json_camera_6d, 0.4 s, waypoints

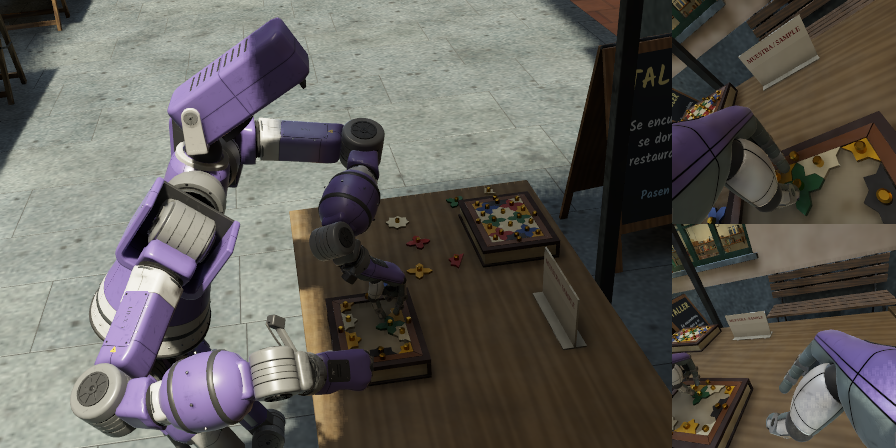R 21 242 1393, 4 24 97, 100 -9 -2, 15, tips 15 26 124, 15 68 125, 6 44 74, -10 40 66. L 112 182 1725, 8 86 51, -94 24 -25, 7, tips 15 -31 125, 15 -63 125, 6 -44 74, -10 -40 65. Base. Camera 1135, -9 -85 -51
{"right": {"position": [0.021, 0.242, 1.393], "rotation": [-0.078, -0.967, 0.241, 0.996, -0.087, -0.024], "gripper": 0.015, "thumb": [0.015, 0.026, 0.124], "index": [0.015, 0.068, 0.125], "middle": [0.006, 0.044, 0.074], "ring": [-0.010, 0.040, 0.066]}, "left": {"position": [0.112, 0.182, 1.725], "rotation": [0.341, 0.457, -0.822, -0.936, 0.242, -0.254], "gripper": 0.007, "thumb": [0.015, -0.031, 0.125], "index": [0.015, -0.063, 0.125], "middle": [0.006, -0.044, 0.074], "ring": [-0.010, -0.040, 0.065]}, "base": [0.000, 0.000, 0.000]}

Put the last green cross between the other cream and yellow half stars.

{"right": {"position": [0.021, 0.242, 1.393], "rotation": [-0.078, -0.967, 0.241, 0.996, -0.087, -0.024], "gripper": 0.014, "thumb": [0.015, 0.026, 0.124], "index": [0.015, 0.068, 0.125], "middle": [0.006, 0.044, 0.074], "ring": [-0.010, 0.040, 0.065]}, "left": {"position": [0.113, 0.178, 1.726], "rotation": [0.340, 0.457, -0.822, -0.937, 0.242, -0.254], "gripper": 0.007, "thumb": [0.015, -0.029, 0.125], "index": [0.015, -0.064, 0.125], "middle": [0.006, -0.044, 0.074], "ring": [-0.010, -0.040, 0.065]}, "base": [0.000, 0.000, 0.000]}
